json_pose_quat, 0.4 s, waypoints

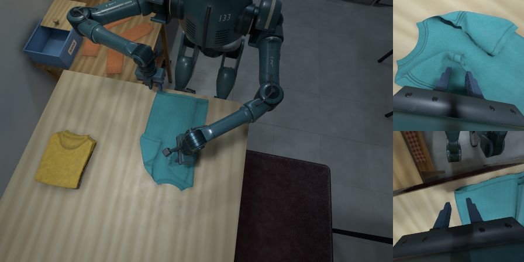R 341 -166 70, -1 7 -100, -9 99 7, 36. L 602 18 27, 13 -32 -94, -92 -40 0, 34. Base. Camera 774 118 884, -33 -6 -94, -28 96 4
{"right": {"position": [0.341, -0.166, 0.070], "rotation": [0.002, 0.044, -0.998, -0.033], "gripper": 0.036}, "left": {"position": [0.602, 0.018, 0.027], "rotation": [0.097, 0.823, -0.540, 0.145], "gripper": 0.034}, "base": [0.000, 0.000, 0.000]}

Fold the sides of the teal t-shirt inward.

{"left": {"position": [0.605, -0.044, 0.030], "rotation": [0.105, 0.820, -0.540, 0.158]}}
